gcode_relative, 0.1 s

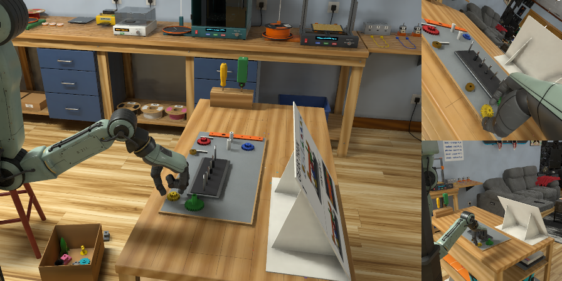R 431 -159 39, 0 0 -100, 92 -40 0, 18, tips 20 31 148, 20 83 150, 8 53 89, -14 48 80. Base. Camera -8 -1076 740, 47 75 -47, 85 -52 1

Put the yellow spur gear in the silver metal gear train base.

G91 G1 X0.2 Y0.2 Z-1.6 A0.0 B0.0 C0.0 S18.0
